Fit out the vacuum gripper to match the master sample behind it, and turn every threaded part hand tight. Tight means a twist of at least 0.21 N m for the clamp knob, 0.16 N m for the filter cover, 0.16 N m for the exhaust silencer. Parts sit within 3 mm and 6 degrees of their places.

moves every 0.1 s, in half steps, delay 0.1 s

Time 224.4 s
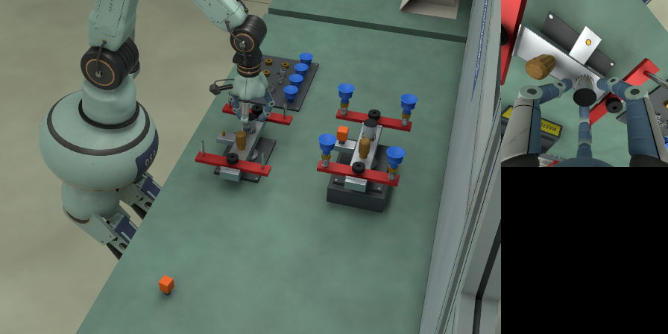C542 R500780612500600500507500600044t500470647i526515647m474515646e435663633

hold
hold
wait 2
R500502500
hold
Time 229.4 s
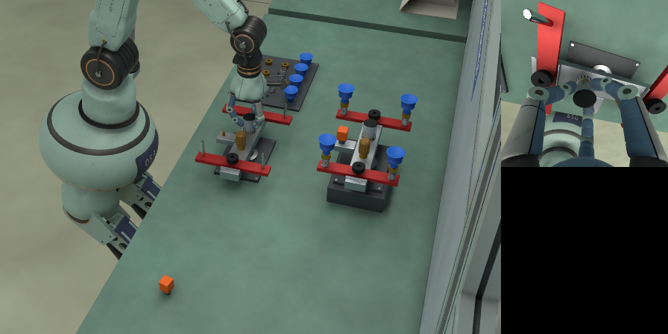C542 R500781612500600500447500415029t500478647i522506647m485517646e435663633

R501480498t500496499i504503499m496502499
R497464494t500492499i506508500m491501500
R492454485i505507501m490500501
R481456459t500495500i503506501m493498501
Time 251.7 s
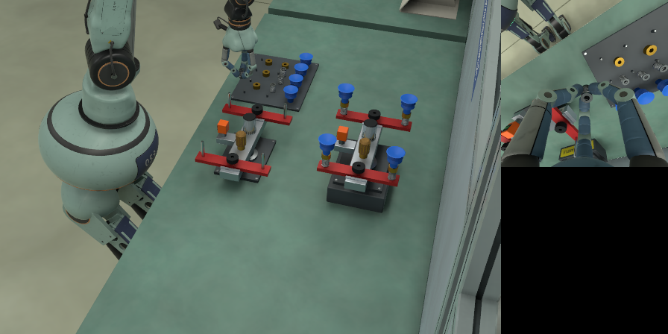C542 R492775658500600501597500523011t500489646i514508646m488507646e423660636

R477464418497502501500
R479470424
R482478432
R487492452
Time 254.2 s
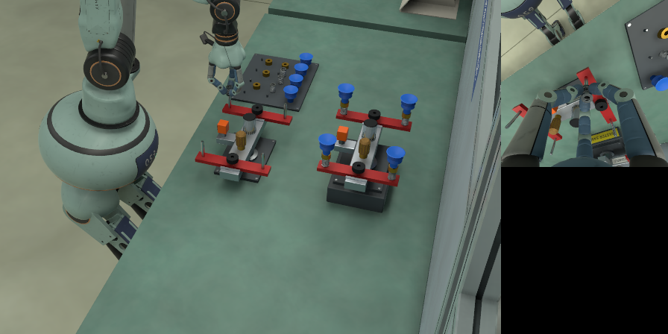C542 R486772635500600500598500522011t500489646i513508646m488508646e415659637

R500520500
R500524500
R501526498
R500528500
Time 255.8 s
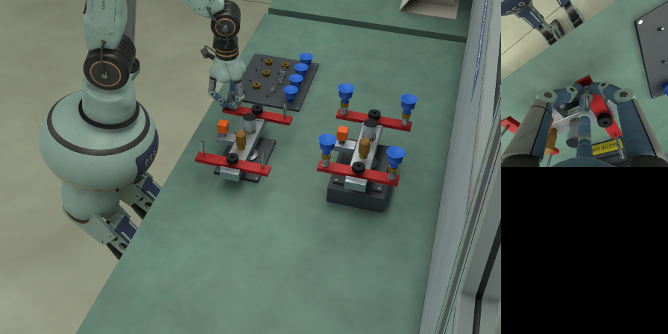C542 R485782635500600500598500522014t500488647i515509647m486509647e422660637

R500464500t500487499i509505499m491505499
R501450503500502500500t500487500i509505500m491505500
R515448519500506500500t500491500i504502500m494503500
R532454539500512500500m498501501
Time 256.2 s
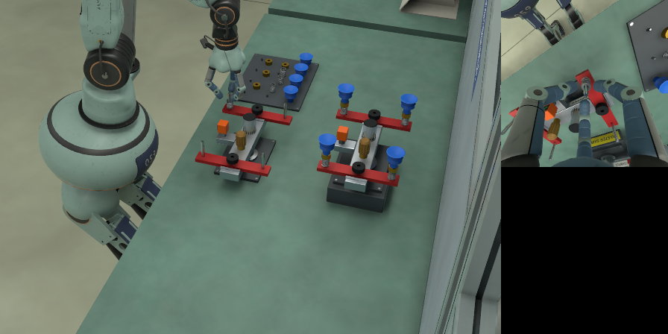C542 R486774636500600500598500521033t500476646i522513646m479513646e417659637

R545482557500520500500
R551510567502526501500
R552526568502530501500
R553532566501532498500
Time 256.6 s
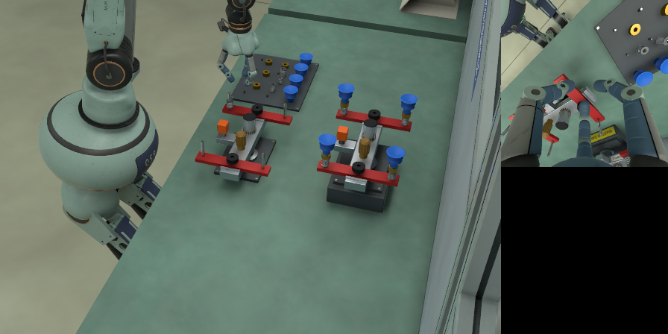C542 R496771649500600500600500505034t500475646i522512646m478513647e422660636

R550536564501534498500
R548538563503536499500
R550542564503536499500
R549546562501534498500
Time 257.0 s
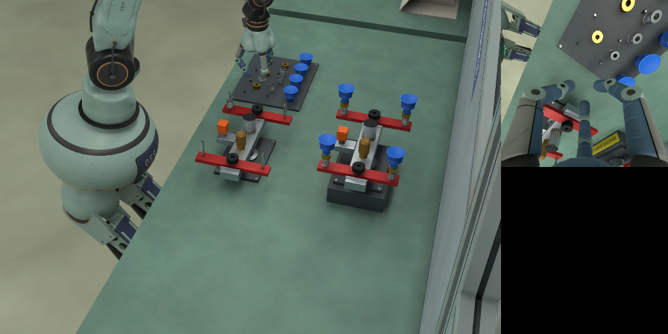C542 R508780665499600500597500475034t500475646i522512646m478513647e443665642

R546544555501530498500
R537538546501524498500
R525530531501518498500
R515522519501512498500
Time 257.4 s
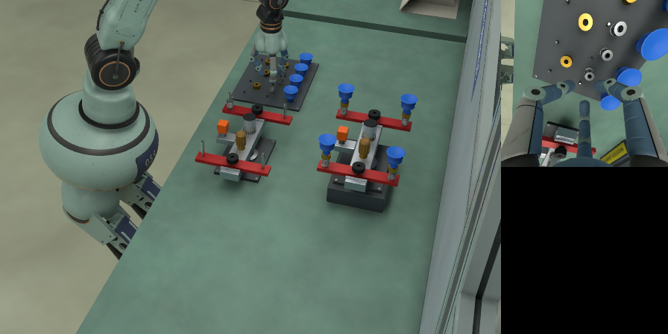C542 R516788675500600499590500457034t500475646i522512646m478513647e454671648

R507512508503506499500
R501506503
R500502500
hold
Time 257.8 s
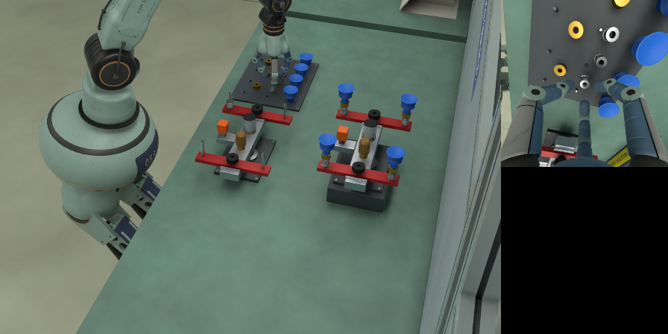C542 R517790676500600500589500455034t500475646i522512646m478513647e456672649

hold
R502510501
R503522504
R503526504
R502526501
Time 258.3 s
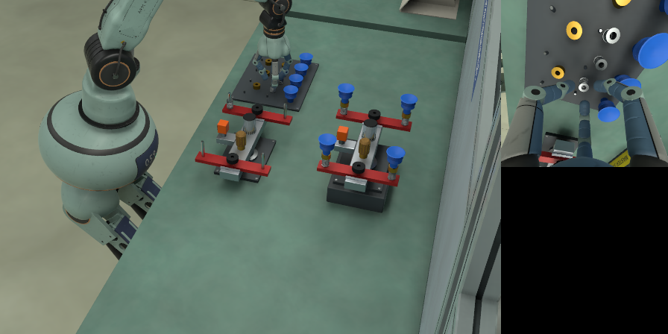C542 R517794677500600500589500455034t500475646i522512646m478513647e458673650

R500522500
R500520500
R500514500
R500508500
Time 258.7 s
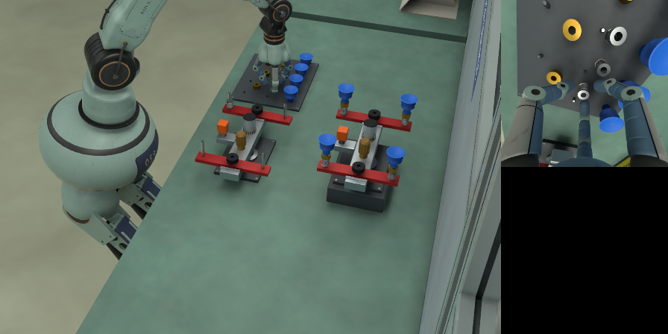C542 R517798677500600500589500455034t500475646i522512646m478513647e461675651

hold
R500500500
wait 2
R498500499t500505500i496498500m504497500
R498502499
Rm505497500
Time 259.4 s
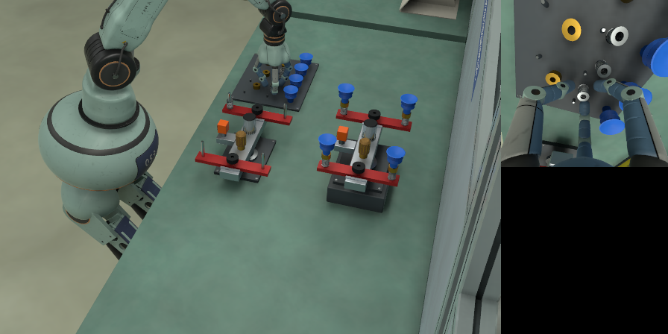C542 R517799677500600500589500455030t500477646i520512646m480512647e461675651

Rt500505500i496498500m505497500
Ri496498500m505497500
Rt500505500m505497499
Rt500505500i496498500m505497499
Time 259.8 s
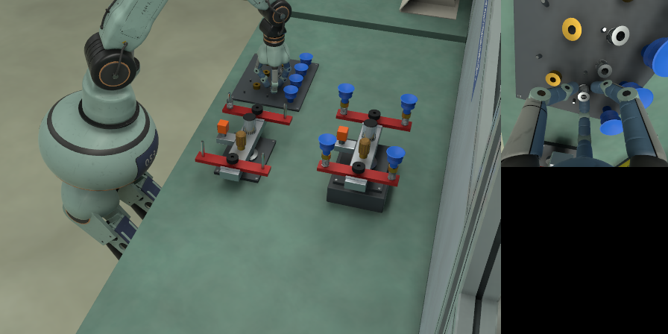C542 R517799677500600500589500455020t500482646i516510646m484509647e461675651

R500502500t500505500i496498500m505497500
Rt500501500i496498500m500500501
Rt500504498i495497497m505497497
Rt500509495i489493493m512494492
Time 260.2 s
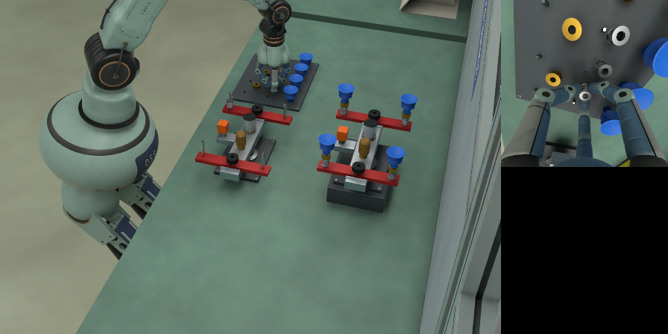C542 R517799677500600501589500455014t500485647i514508647m487507647e461675651

Rt500511494i487492491m515492490
R500496500t500508496i490494494m511495494
R499488497
R501476494
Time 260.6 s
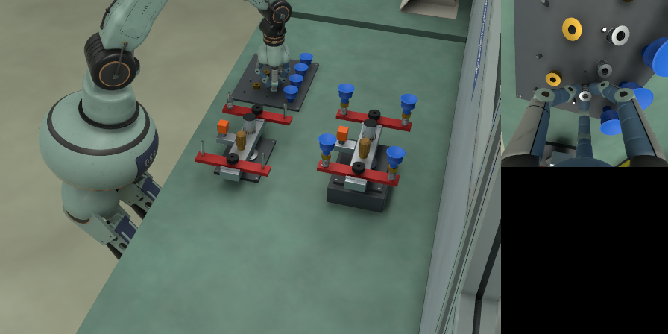C542 R517798677500600500589500455011t500487646i514508646m489506646e460674650

R501462485m510495495
R504450466500498500500
R507442447
R507444434
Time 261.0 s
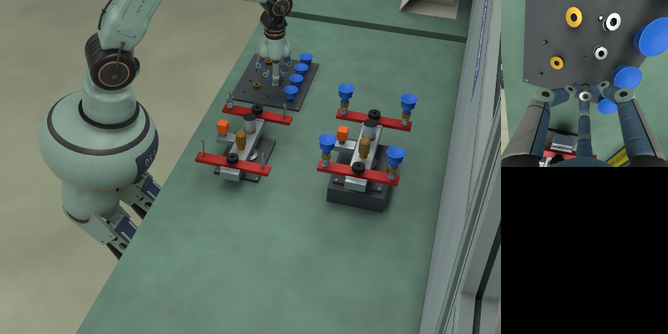C542 R518789671500600501590500456011t500487646i513508646m489506646e456672648

R506452429497498501500t500508496i488493494m511495494
R507456422497496501500t500509496i487492493m513494493
R508458421t500510495i485491492m514493492
R509460419500498500500t500511494i485491491m515493491
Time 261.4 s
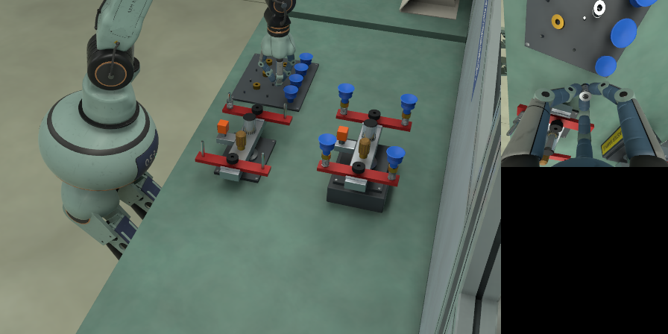C542 R520778655500600500590500457011t500487646i513508646m489506646e449668641

R509464419500496500500
R509468417
R511472418497498501500
R509476421
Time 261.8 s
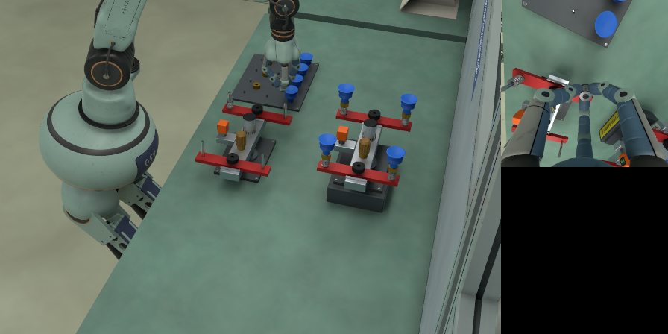C542 R522770634500600501591500459011t500487646i513508646m489506646e445666636

R505482430
R503492452498498499500
R502498470
R500504487
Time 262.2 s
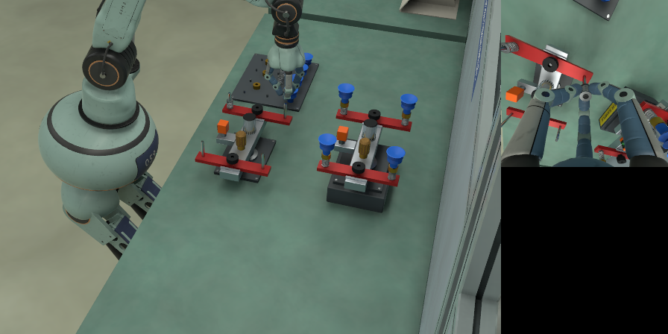C542 R523767623501600500592500460011t500487645i513508646m489506646e445666633

R500506496
R500504500
hold
hold
R500506500
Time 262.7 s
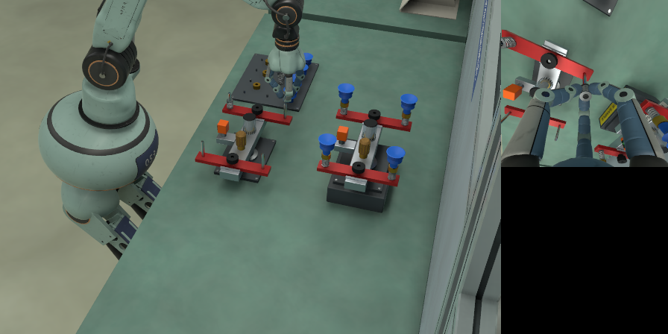C542 R523768622501600500592499460011t500487645i513508646m489506646e446667633

R498510499
R498510499
R498508499t500510495i484491490m515494491
R500508500
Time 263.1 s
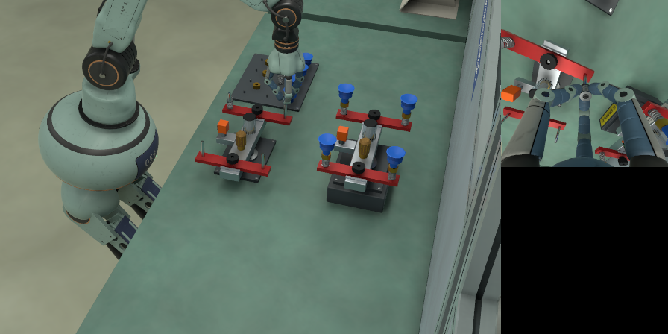C542 R523770622500600500592499460011t500487646i513508646m489506646e446667633

R500510500
hold
R500504500t500506497i489494494m510497495
hold
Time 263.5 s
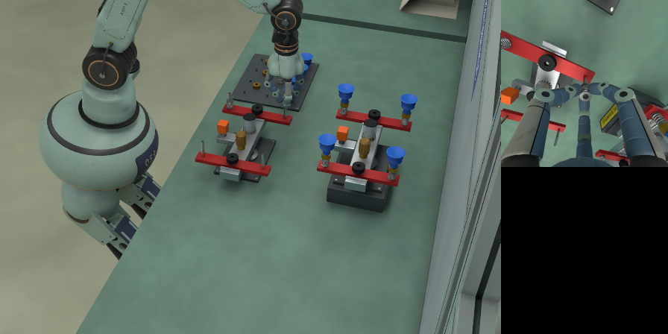C542 R523772622500600500592499460011t500487646i513508646m489506645e447667633

hold
Ri488493494
hold
R500502500
R500510500
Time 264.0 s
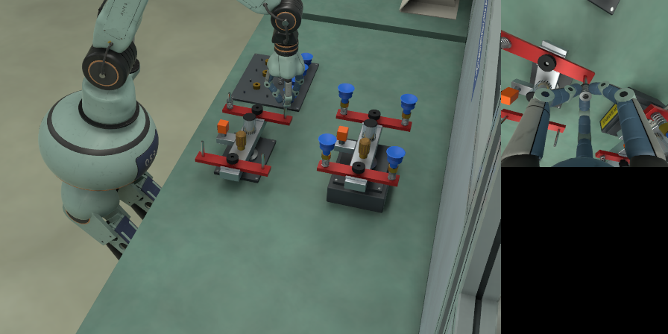C542 R523772622501600500592499460011t500487646i514508646m489506646e447667633

R500518500
R500524500
R500528500
R501528498
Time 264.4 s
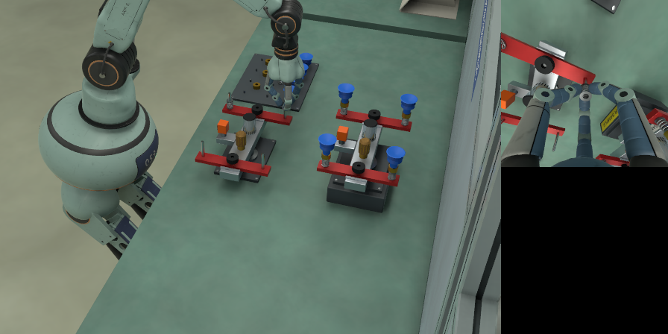C542 R523776622500600500592500460011t500487646i514508646m489506646e449668633

R498526499
R498522499
R500518500
R500512500
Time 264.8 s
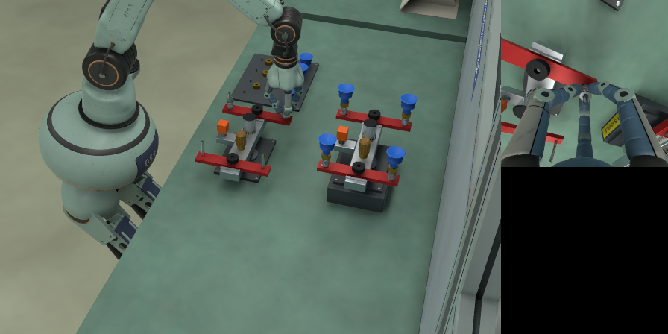C542 R523782622500600500592500460011t500487646i514508646m489507646e452670632

R500506500
hold
hold
R501500498t500503499i493497497m505499498
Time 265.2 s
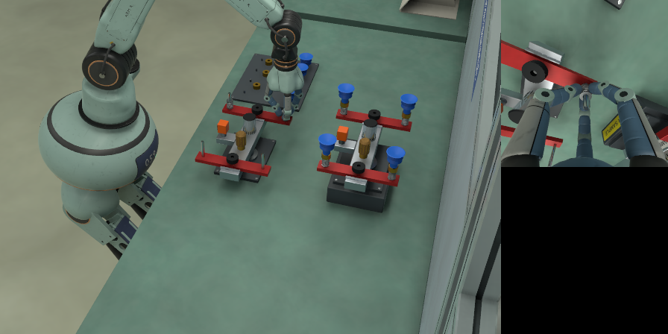C542 R523783622501600500592499460011t500487646i514508646m489507646e452670632

R501496498t500501500i499500500m501500500
R500490500t500498500i502501500m498501500
R500480500t500496500i503502500m496502500
R500464500t500490500i507504500m491505500
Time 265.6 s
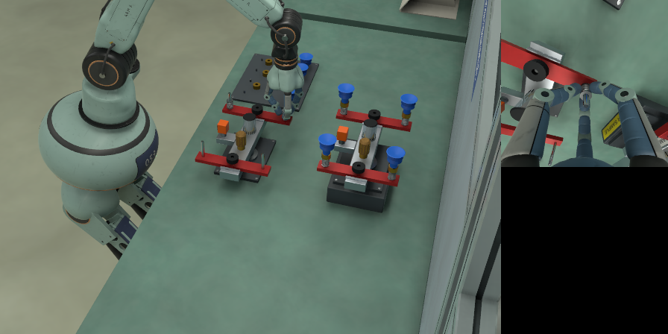C542 R523780622501600500592499460016t500485646i516509646m487508646e451669632

R500450504t500491500i507505500m491505500
R500446530502506501500i504503500
R503450556502512501500t500497500
R502470578499516502500
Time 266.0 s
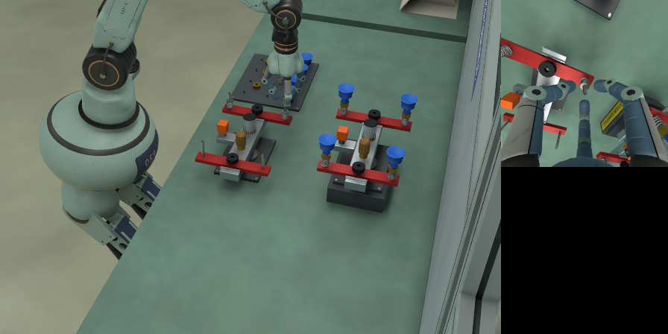C542 R523769628501600500590500456033t500476646i522513646m479512646e446666635

R502494591499520502500
R504508597500526500500
R503516594503530499500
R501524593503532499500
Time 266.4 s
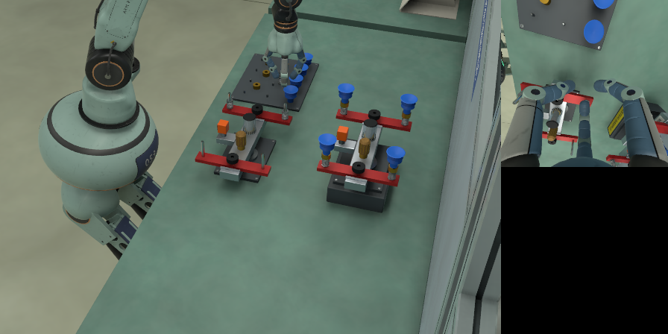C542 R523770649500600499580499440034t500475646i522513646m478513646e447667639

R501528593502532501500
R503532594502532501500
R504536592501532498500
R504540588501530498500
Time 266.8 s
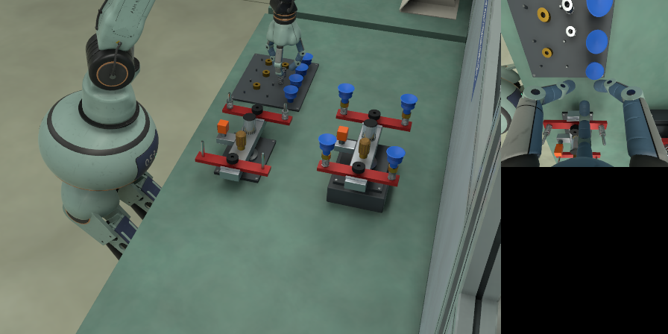C542 R523777669500600499563499422034t500475646i522513646m478513646e452670646

R503542585503530499500
R501544571503526499500
R499544554502520501500
R499534531500514500500
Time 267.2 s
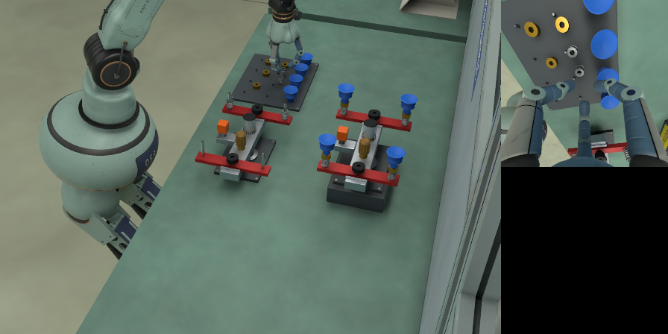C542 R523785684500600500548500412034t500475646i522513646m478513646e458673652

R501524516501510498500
R501514507503506499500
R500506500
R501502498
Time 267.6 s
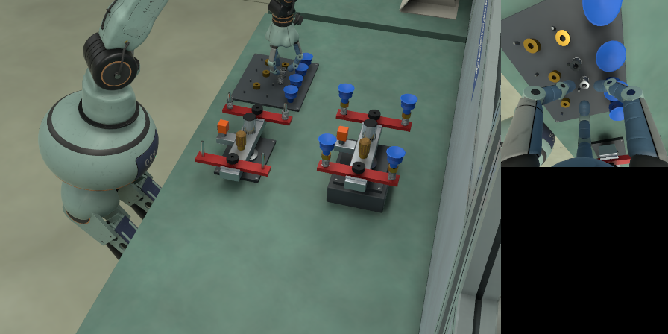C542 R523790687500600500542500409034t500475646i522513646m478513646e461676654

hold
hold
R500500500500480500500
R498500499500458500500
R498500499500444500500
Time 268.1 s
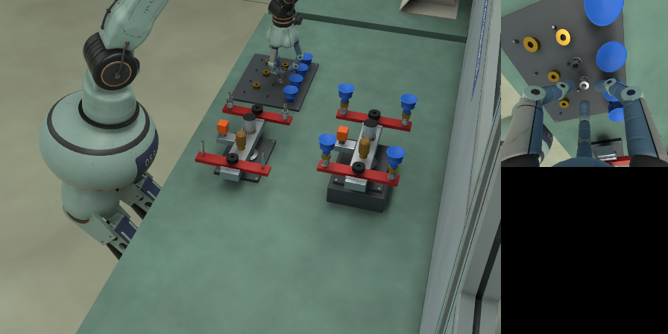C542 R524790687500600500548500412034t500475646i522513646m478513646e461676654

R499500497500432500500
R501500498500428500500
R500500500500430500500
R498502499500450500500
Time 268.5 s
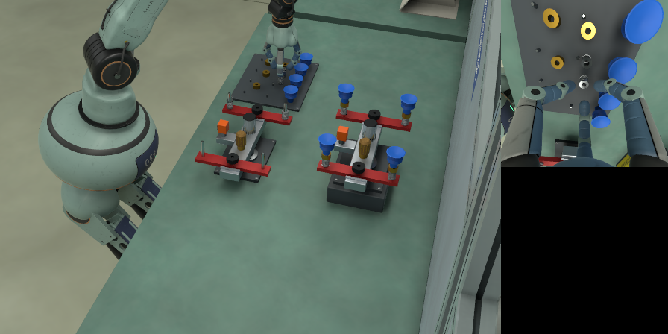C542 R523790687500600500587500451034t500475646i522513646m478513646e461676654

R498500499500468500500
R499500497500484500500
hold
hold
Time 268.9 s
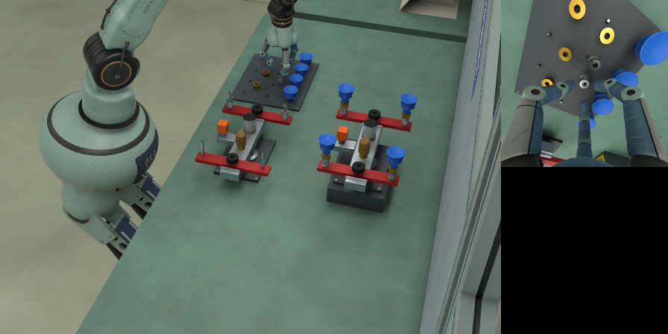C542 R523790687500600500596500470034t500475646i522513646m478513646e461676654

hold
R500500500500526500500
R499500502500556500500
R499500502500574500500
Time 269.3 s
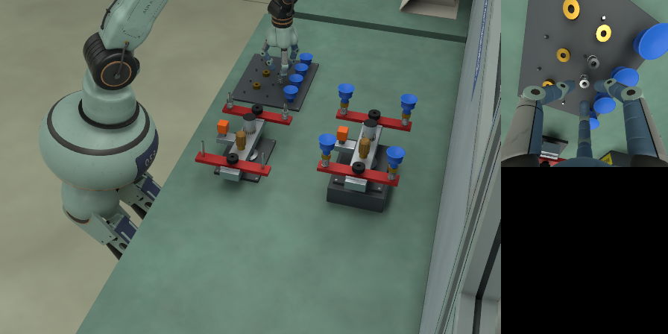C542 R523790687500600500587500451034t500475646i522513646m478513646e461676654

R499500502500580500500
R500500500500566500500
R502500501500546500500
R502498501500522500500
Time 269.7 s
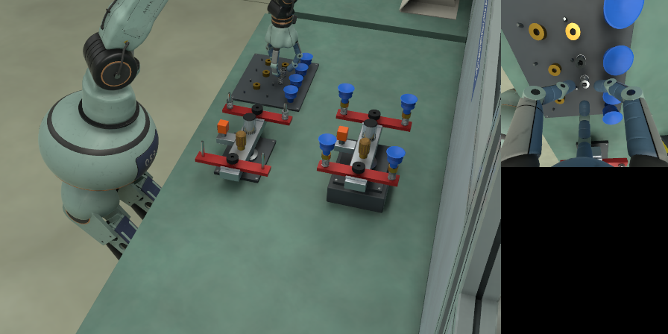C542 R523790687500600500554500416034t500475646i522513646m478513646e461676654

R499498502
hold
R500500500500500500500
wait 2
R500512500
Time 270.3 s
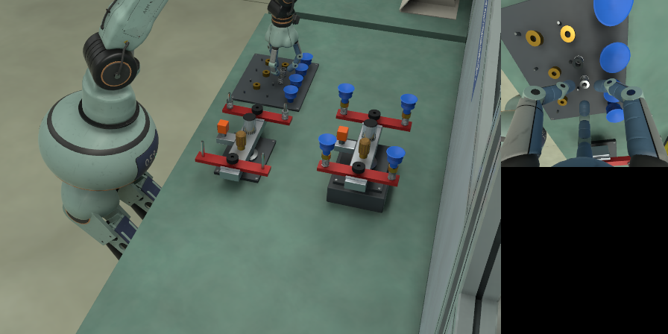C542 R523790687500600500551500414034t500475646i522513646m478513646e461676654

R498522499
R498526499
R498526499
R500524500
